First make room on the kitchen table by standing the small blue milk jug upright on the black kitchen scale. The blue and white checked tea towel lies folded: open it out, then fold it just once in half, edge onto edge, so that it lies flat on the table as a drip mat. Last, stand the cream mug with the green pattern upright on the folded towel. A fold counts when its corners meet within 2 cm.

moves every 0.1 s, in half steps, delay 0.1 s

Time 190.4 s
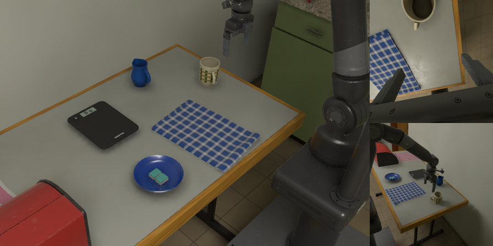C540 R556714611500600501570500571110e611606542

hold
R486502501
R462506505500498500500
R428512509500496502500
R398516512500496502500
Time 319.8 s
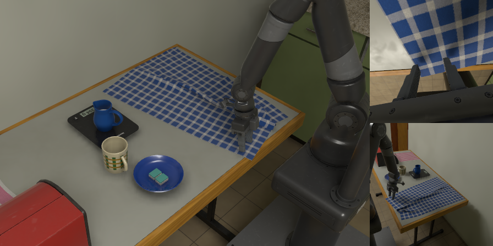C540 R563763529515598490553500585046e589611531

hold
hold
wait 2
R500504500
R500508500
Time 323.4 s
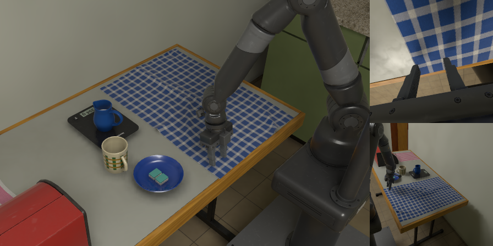C540 R536755513511599489565501576046e585612523

R476464623502456510500
R476474629502452510500
R476474629502452510500
R476474629502452510500
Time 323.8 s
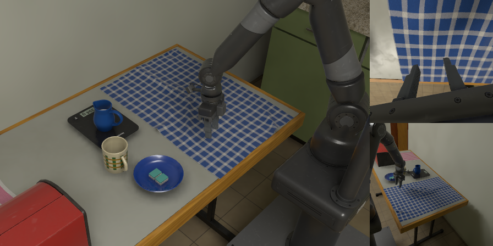C540 R531748539507599492537504593046e589611533

R475474627504452509500
R476474629506452507500
R474474630506452507500
R473480632507452504500
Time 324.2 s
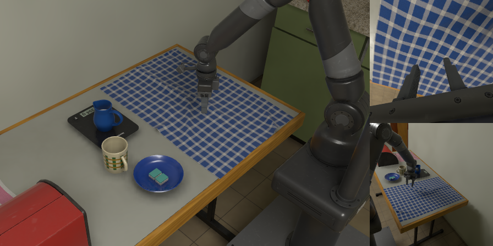C540 R525742566503600497504503600046e590613543

R472486630511454502500
R470496631516454496500
R468504631519456493500
R466510632520456489500
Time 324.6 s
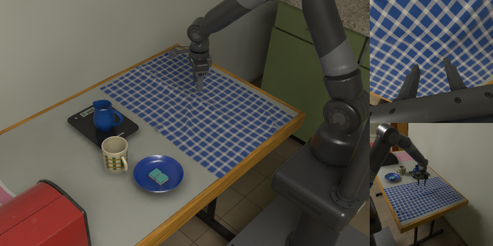C540 R519740593504600506470495595046e586619554

R467512634521458487500
R465514634521460485500
R464516632520460483500
R464516632520460481500
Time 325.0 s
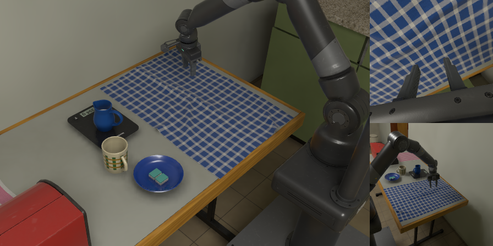C540 R512742621509597522443487581046e576631564

R464514632520460479500
R464512632519460477500
R464512630519460477500
R463514628517462475500
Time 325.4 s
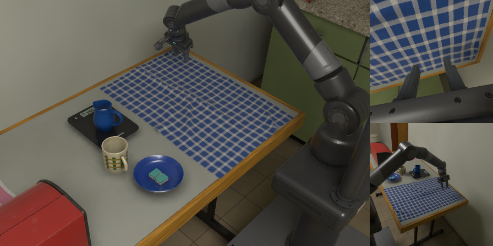C540 R505745648516591538420489560046e567648574

R466512622515466476500
R472510597514474480500
R480506569511480485500
R486504534
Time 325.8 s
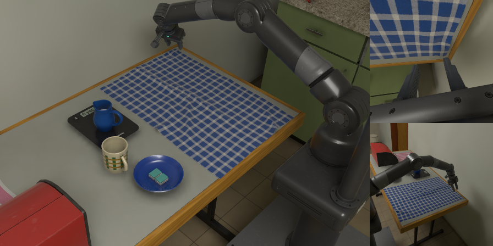C540 R499747671521584550409499540046e560668581

hold
hold
hold
hold
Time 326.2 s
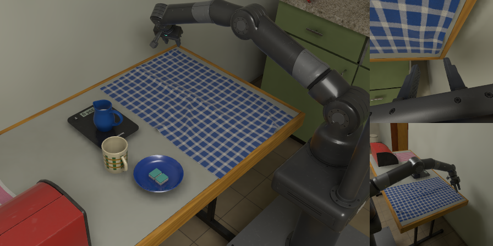C540 R498747674521583552407500538046e560670582

hold
R504512507498500500500
R510526514
R515538521496502501500
R513542521495504503500
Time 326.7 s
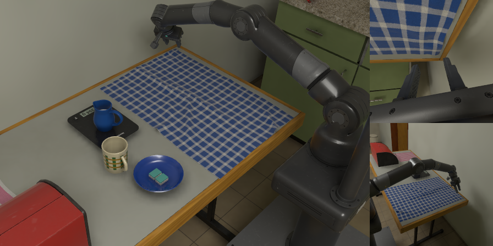C540 R499751675521584551407500538046e560673584

R514544523495504503500
R513542521495502503500
R513536519496502501500
R510530516496502501500
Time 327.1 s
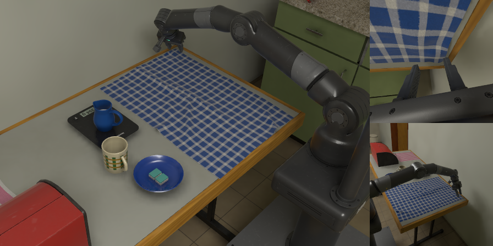C540 R502760680520586547408500540046e561681588

R506520509
hold
hold
hold
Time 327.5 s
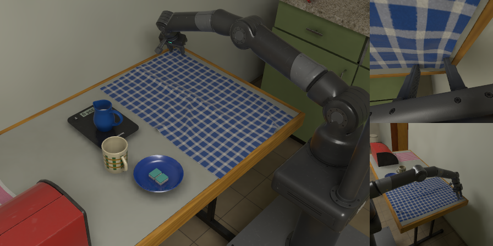C540 R503763682520587546409500540046e561684589

hold
R500504502
R501508504
R503510505
R500500500
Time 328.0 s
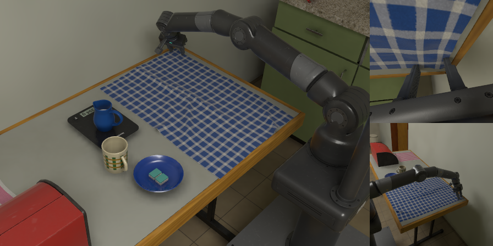C540 R503763682520586546409500540046e561684589

hold
R500500498
hold
hold
hold
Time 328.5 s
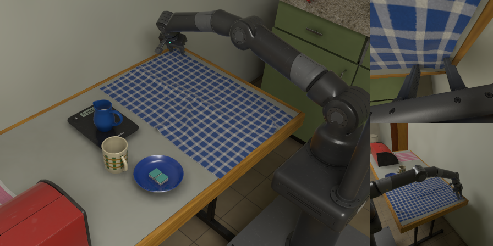C540 R503763682520587546409500540046e561684589

R502500500500500500490
R502502500500500500490
R502502501500500500490
hold
R500504502500500500490
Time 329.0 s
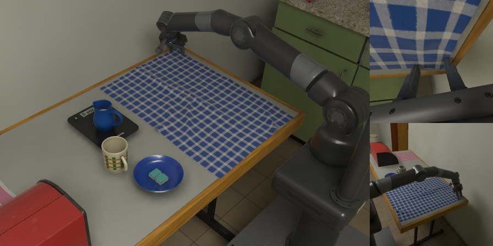C540 R503763682520586546409500540040e561684589

R500504500500500500490
R500504500500500500490
R500504500500500500490
R500504500500500500490
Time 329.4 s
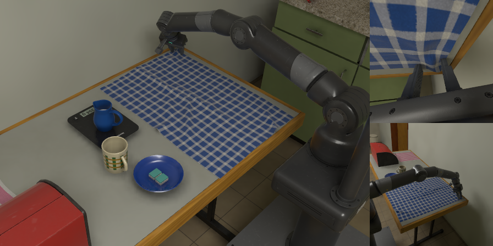C540 R503763682520586546409500540028e561684589

R502504500500500500490
R502504500498500500490
R500504500498500500492
R500504500500500500494
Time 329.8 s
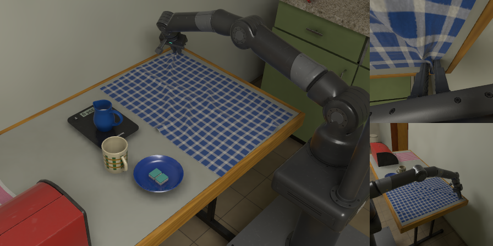C540 R503763682520587546409500540009e562684589

hold
R500504500500500500495
hold
R502506500
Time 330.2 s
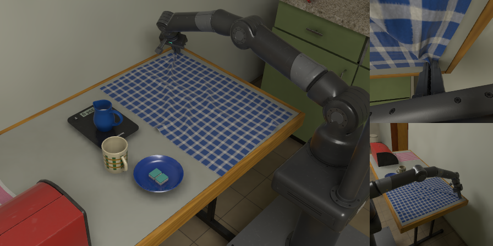C540 R503763682520586546409500540003e561684589

hold
hold
R500504500
hold
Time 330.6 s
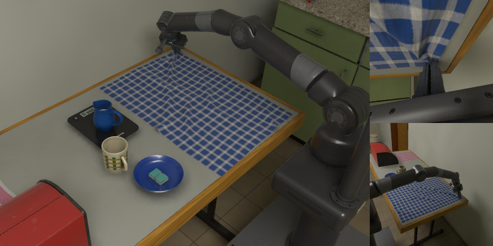C540 R503763682520586546409499540003e561684589

hold
R508480492
R517458484499502502500
R525424475497504505500
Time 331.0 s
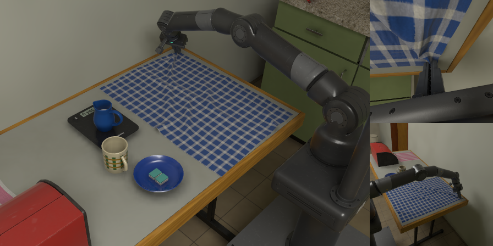C540 R505759681520587546409499541003e563678588

R533408467495506505500
R540394459496508507500
R544398454494508508500
R548402451494508508500
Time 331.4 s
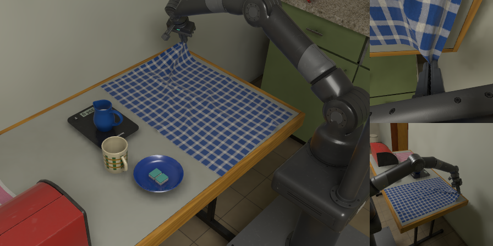C540 R513740673517589542411496545003e572654584

R553406448494510508500
R556412441492512508500
R561416438492512510500
R564424435492512510500
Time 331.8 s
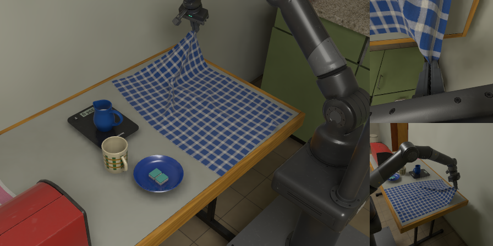C540 R524721662514592537415492552003e585633575

R570430432492512510500
R573440427490514511500
R578448423488516511500
R581460419488516511500
